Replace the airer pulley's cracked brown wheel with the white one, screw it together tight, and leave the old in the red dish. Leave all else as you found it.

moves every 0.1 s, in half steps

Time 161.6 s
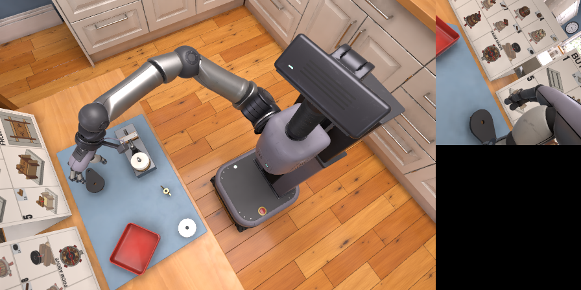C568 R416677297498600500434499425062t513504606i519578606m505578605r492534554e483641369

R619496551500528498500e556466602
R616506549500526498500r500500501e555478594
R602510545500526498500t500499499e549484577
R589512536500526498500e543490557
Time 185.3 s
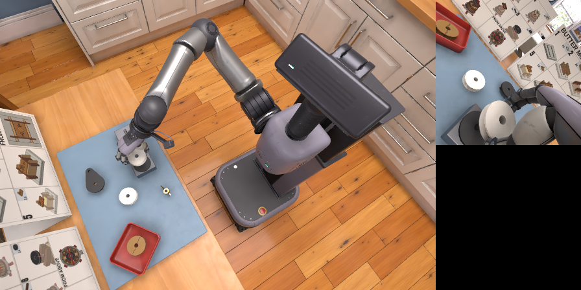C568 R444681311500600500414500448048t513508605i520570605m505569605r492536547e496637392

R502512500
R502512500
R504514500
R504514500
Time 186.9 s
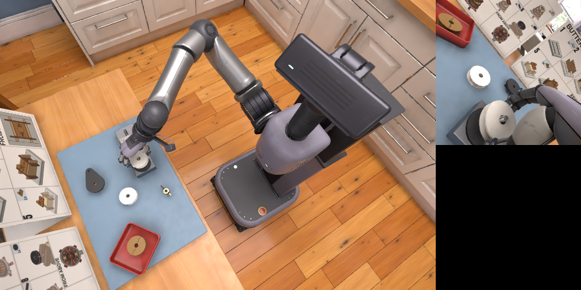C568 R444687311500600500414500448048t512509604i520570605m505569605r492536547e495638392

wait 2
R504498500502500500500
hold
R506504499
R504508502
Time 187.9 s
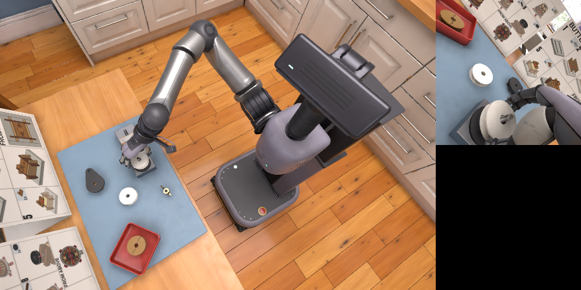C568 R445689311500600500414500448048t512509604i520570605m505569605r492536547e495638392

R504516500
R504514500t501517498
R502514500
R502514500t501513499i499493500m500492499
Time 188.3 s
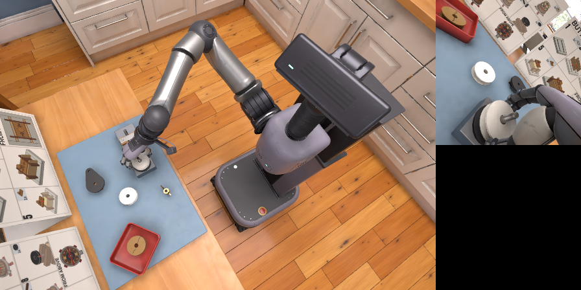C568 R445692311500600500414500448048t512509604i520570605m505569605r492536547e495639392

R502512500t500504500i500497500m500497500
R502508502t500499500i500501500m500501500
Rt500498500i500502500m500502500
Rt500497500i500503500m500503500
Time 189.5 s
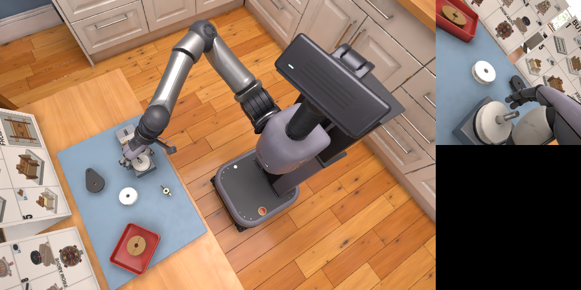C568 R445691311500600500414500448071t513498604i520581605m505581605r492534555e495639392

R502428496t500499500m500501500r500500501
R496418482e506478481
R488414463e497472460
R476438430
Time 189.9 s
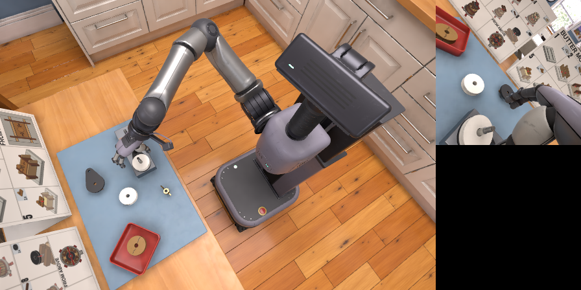C568 R444679309500600500414500448072t513497604i520581605m505581605r492534555e496635389

R464470399
R462510384
R465542387
R474564412498502500500
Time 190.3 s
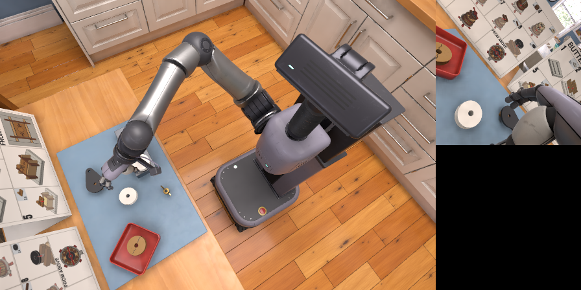C568 R437679290500600501414501448072t513497604i520581605m506582605r492534555e491631371

R481576444
R491572471e480518470
R497560488500502502500e484516488
R502538498e490510497
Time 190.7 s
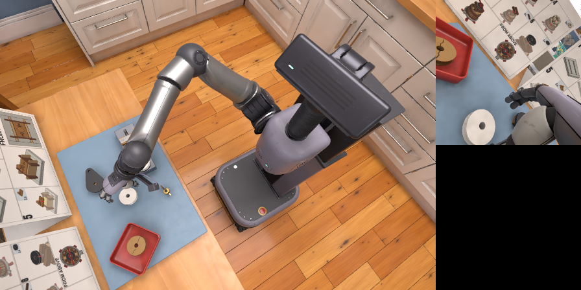C568 R435690285500600501414501449072t513497604i520581605m506582605r492534555e488633364

R502518500e496504500
hold
hold
hold
R502512498
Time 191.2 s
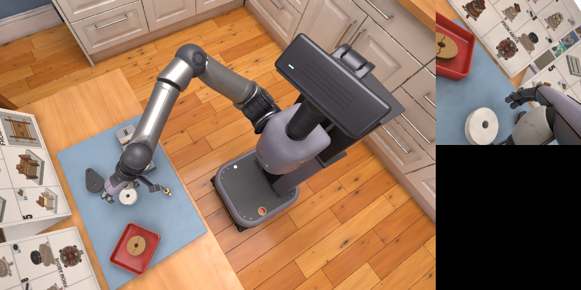C568 R435692285500600501414500450072t513497604i520581605m506582605r492534555e487634364

R502526498
R502542496
R502548496
R502544496
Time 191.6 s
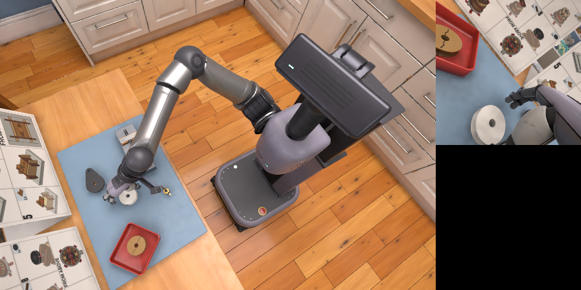C568 R435698284500600501414500450072t513497604i520581605m506582605r492534555e486634362

R502536498t500505500i500496500m500496500
R502522498t500506500i500495500
R502512498i500495500m500495500
Rt500505500i500495500m500495500
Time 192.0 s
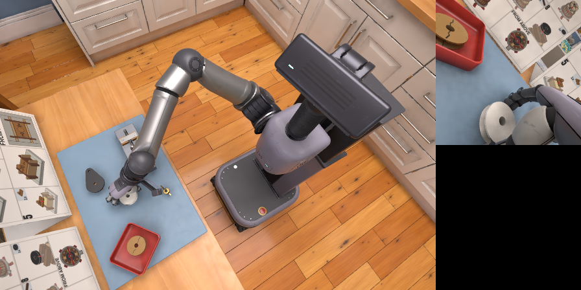C568 R435703284500600501414500450062t513502604i520577605m505578605r492534555e486635361

Rt500505500i500495500m500495500
Rt500505500i500495500m500495500
R502498500t500505500i500495500m500495500
Rt500505500i500495500m500495500
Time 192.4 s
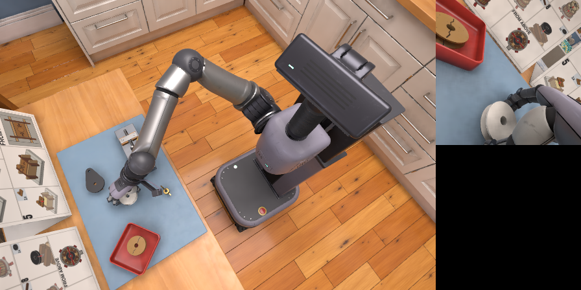C568 R435703284500600501414500450052t513506604i520571605m505572606r492534555e486635361

Rt500499500i499500500m500495500
Rt500504500i499498500m500498499
Rt500512500i499495500m500496499r500500498
Rt501519498i500492499m500494498
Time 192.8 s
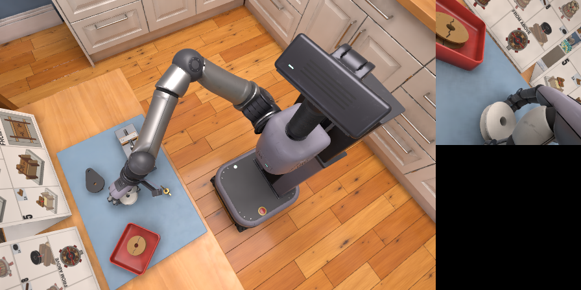C568 R435703284500600501414500450051t513507604i520570605m505570605r492534555e486635361

Rt501519498i500491500m500493499r500500497
Ri499490499m500491498
Rt501518498r500500498
R504498500r500500498
Rr500500498
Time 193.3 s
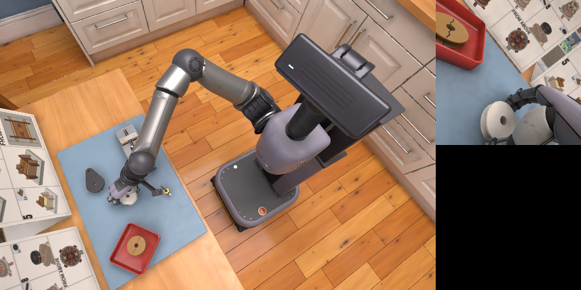C568 R435703284500600501414500450049t513508605i520570605m505570605r492534551e486635361

hold
Rr500500498
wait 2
R502480498r500501498
R502460498
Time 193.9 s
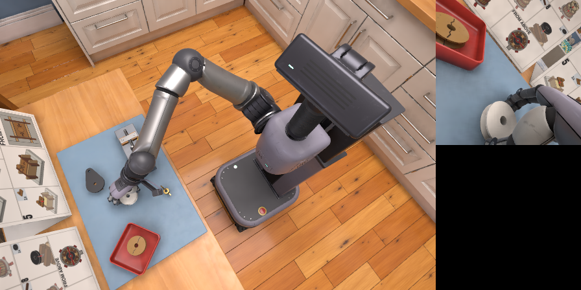C568 R435703284500600501414500450049t513508605i520570605m505569605r492534548e486635361

R502438498
R500424500e510490515
R503406506
R506396517500498500500
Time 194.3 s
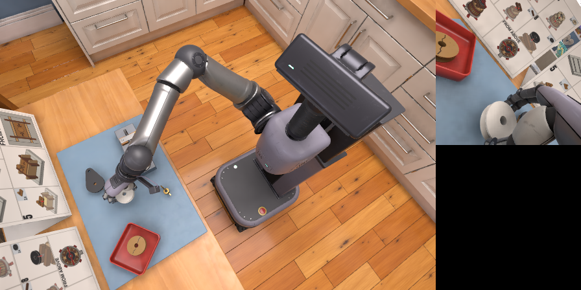C568 R435692284500600501414500450049t513508605i520570605m505569605r492535547e487633363

R517402542
R528420569
R535454591
R533482597500498500500e526516602
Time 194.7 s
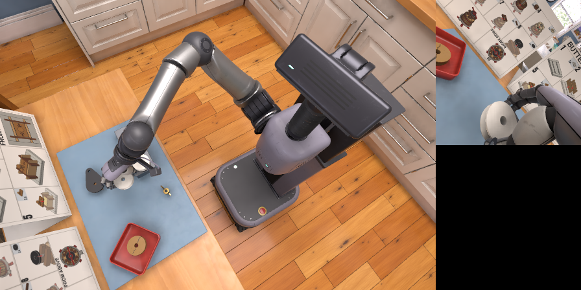C568 R438678294500600500414500449049t513508605i520570605m505569605r492535547e492630373

R530500589
R527508573
R523508556
R520506538
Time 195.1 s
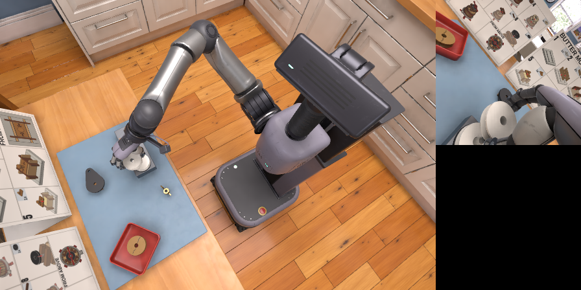C568 R443678307499600500414499448049t513508605i520570605m505569605r492535547e496634388

R513504523502498500500
hold
hold
R502498500
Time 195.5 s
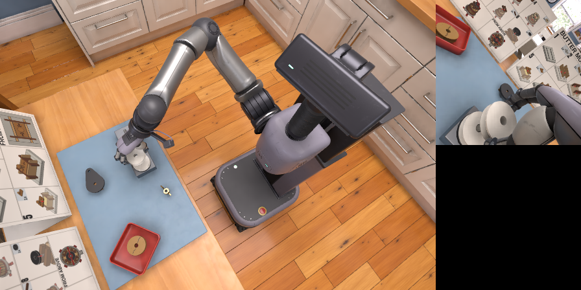C568 R444679310500600501415500447049t513508605i520570605m505569605r492535547e497636391

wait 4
R502502498
R504506498
R504508498
R504506498
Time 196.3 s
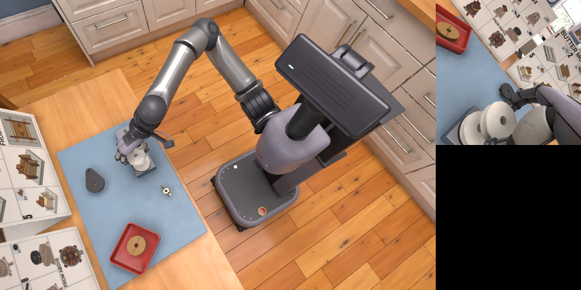C568 R444680310500600501415500447049t513508605i520570605m505569605r492535547e497636391

R504504498
R504504500
R502508500
R502510500i500491499m499492499r500501500
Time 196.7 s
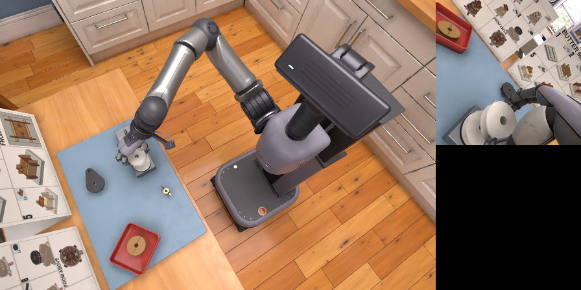C568 R445681310500600501415500447049t513508605i520570605m505569605r492535547e497636391

R502512498
R502512498
R502512498
R500512500
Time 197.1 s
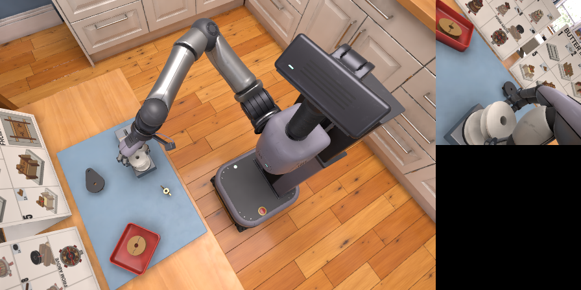C568 R445683310500600501415500447049t513508605i521570605m505569605r492536547e496636391

R502514500
R502514500
R502514498
R500512498
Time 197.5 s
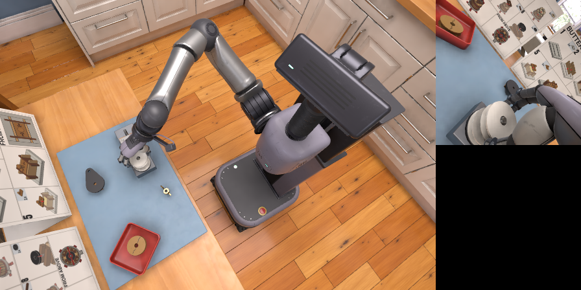C568 R445686310500600501415500447049t513508605i521570605m505569605r492536547e496637391

R500512498
R502512498
R502514498
R502514498t500514499i499493500m500494500
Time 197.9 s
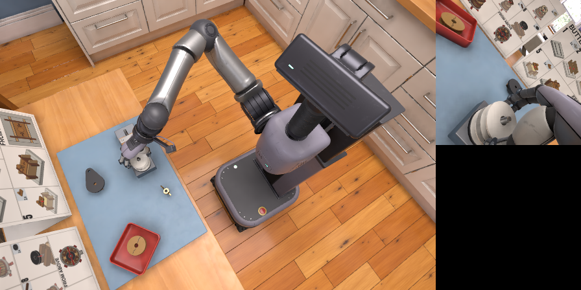C568 R445688310500600501415500447049t513508605i521570605m505569605r492536547e496637391

R502512498t500505500i500498500m500498500
R502508498t500499500i500501500m500501500
Rt500498500i500502500m500502500
Rt500497500i500503500m500503500
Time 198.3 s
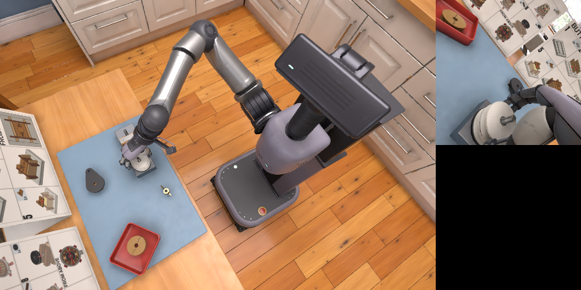C568 R445690310500600501415500447052t512506605i521571605m505571606r492536547e495637391

R502500500t500496500i500504500m500504500
Rt500491500i500509500m500509500r500499504
Rt500493500r500498505
Ri499505500r500498506
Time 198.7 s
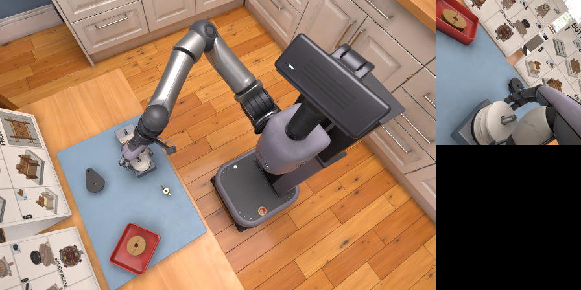C568 R445690310500600501415500447068t512499605i521580605m505579606r492535550e495637391

R502498498m501502500r500499504
R502484498r500500503e498504502
R502466498r500500502
R500444498
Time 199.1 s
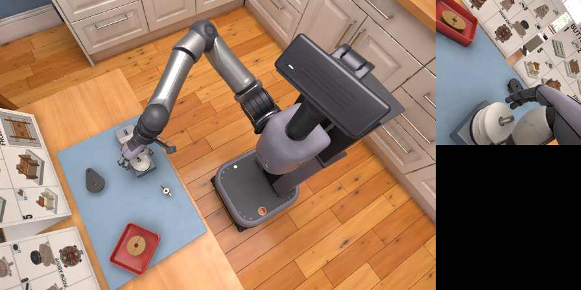C568 R445689310500600501415500447071t512498605i520581605m505581606r492534554e495638391

R498428496t500498500i500502500m500502500
R474426487500498500500
R447438474500496500500
R413464462500488498500
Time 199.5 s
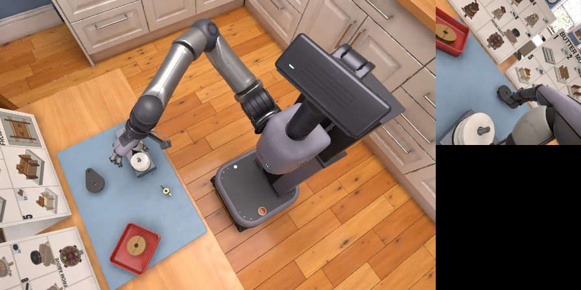C568 R443678309500600501415500447074t512496605i520583605m506582606r492534555e496635388

R392486452500480500500
R381506447500474500500e438530415
R381520445498470502500e435546407
R389536448498468502500e437556409
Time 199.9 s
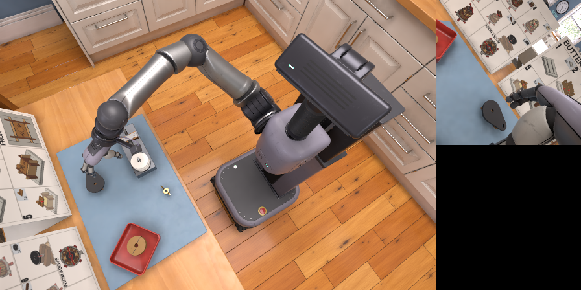C568 R423676300501600501423501436075t512495605i520583605m506583606r492534555e486638374

R402548453498468502500e445564410
R425560462500468502500e456564429
R449568474500470502500
R472564485500472502500
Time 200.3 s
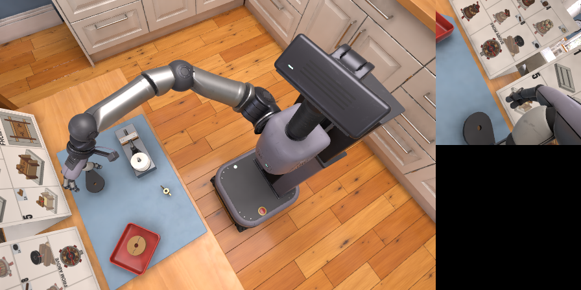C568 R408685294501600501436501423075t512495605i520583605m506583606r492534555e478648360

R489554493498478502500
R500534498498484502500
hold
hold
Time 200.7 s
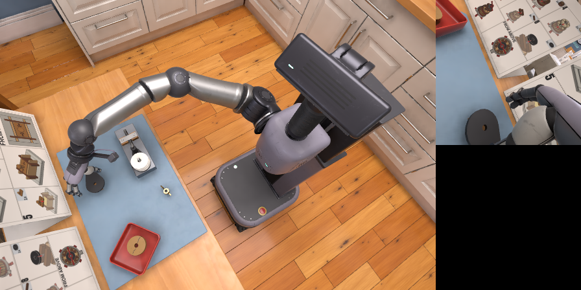C568 R407693293500600500445500417075t512495605i520583605m506583606r492534555e476653360

hold
hold
R502510500
R502522502500498500500
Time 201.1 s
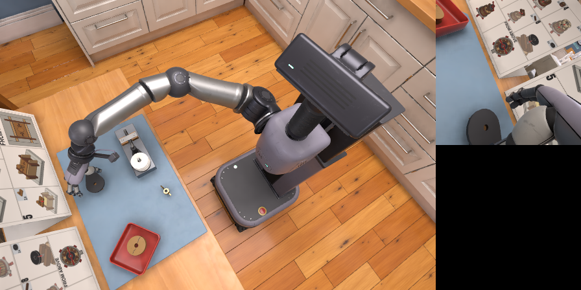C568 R407694293500600500445500416075t512495605i520583605m506583606r492534555e476653360

R500534504
R501538506500498500500
R502532504
R506526501t500504500i500496500m500497500
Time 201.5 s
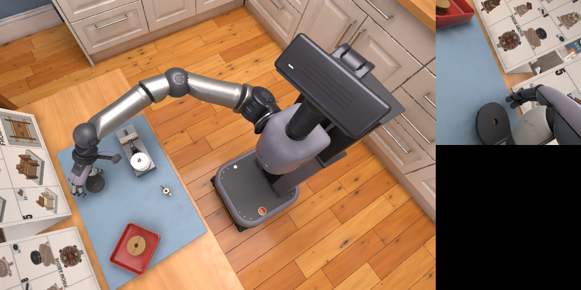C568 R407700294500600500446500416075t512496605i520583605m506582606r492534555e476655361

R506514497i500495500m500496500
R506508497t500504500i500495500
Rt500503500i500496500m500496500
Rt500504500i500495500m500496500
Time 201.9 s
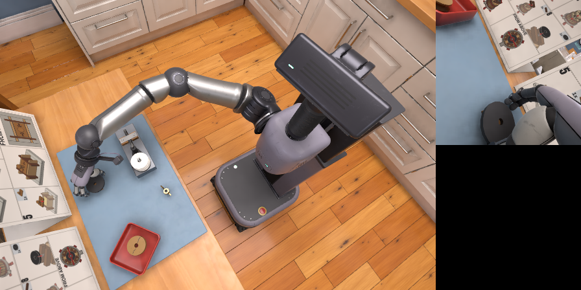C568 R407702293500600500446500416065t512500605i520577605m505578606r492534555e475655362

R502498500i500495500m500496500
Rt500504500i500495500m500495500
Rt500503500i500495500m500495500
Rt500504500i500495500m500495500
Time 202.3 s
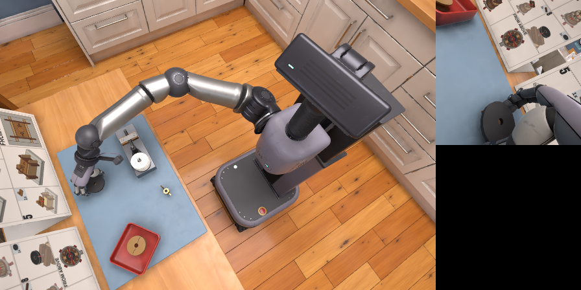C568 R407702293500600500446500416055t512504605i520572605m505572606r492534555e475655362

Rt500499500i500501500m500495500
Ri500501500m500495500
Rt500505500i500497500m500497499
Rt501521499i499490500m500492498r500500498
Rt502534494i499484498m499487496
Rt503536493i499483498m499484496r500500497
Rt502536492i499482497m500483495
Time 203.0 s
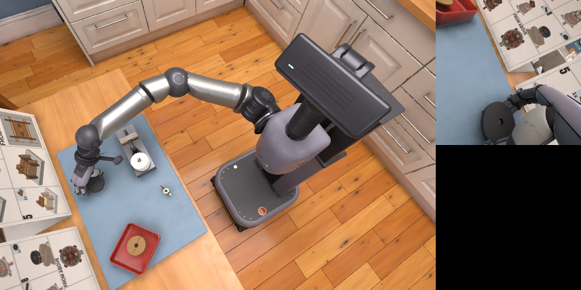C568 R407702293500600500446500416050t513506605i520570606m505569605r492534553e475655362

Ri498481497m500482495r500500498
Rr500500498
Rr500500498
R502490500
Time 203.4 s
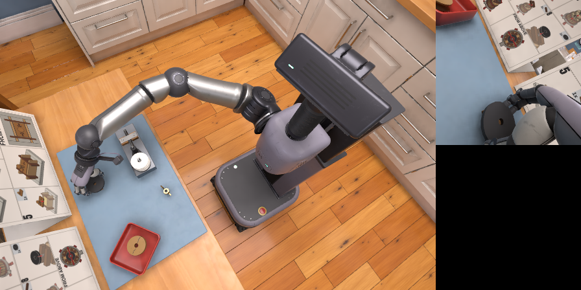C568 R407702293500600500446500416050t512506605i520570605m505569605r492534550e475655362

R502476500r500500498
R500454500
R500432498
R508410499r500501498
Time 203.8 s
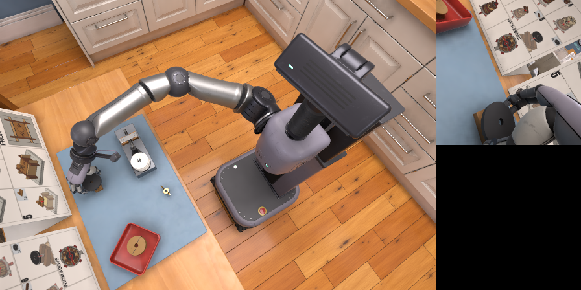C568 R407695293500600500446500416050t512507605i520570605m505569605r492534549e476653361

R523394503502500502500
R546394515e522454530
R574412528
R597444541502500502500r500501500
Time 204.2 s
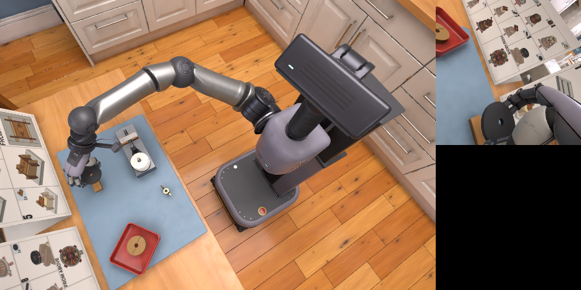C568 R414679296499600501446500416050t512507605i520570605m505569605r492535547e479646364

R610474550502502504500
R616498549
R612512546502500502500e542500602
R601516539502500502500e536510584
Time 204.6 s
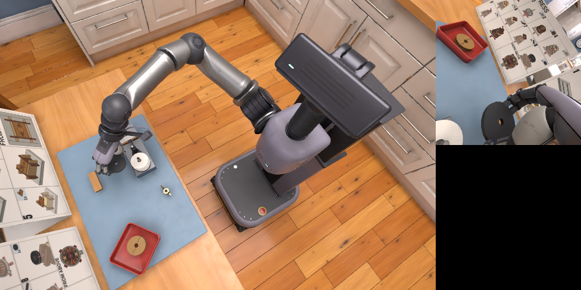C568 R432678304497600502445500416050t512507605i520570605m505569605r492536547e487642383

R586516534
R570512528502502502500
R555508522
R538502514
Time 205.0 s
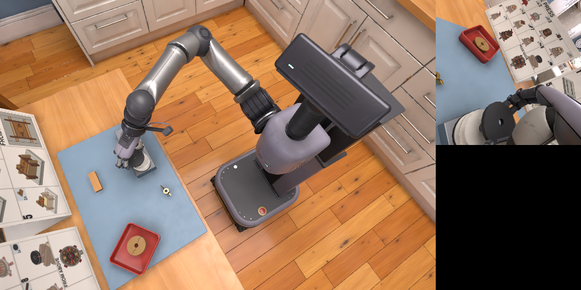C568 R444680309495600503445500417050t512507605i520570605m505569605r492536547e492644393

R521500506502500500500
hold
hold
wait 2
R502498500
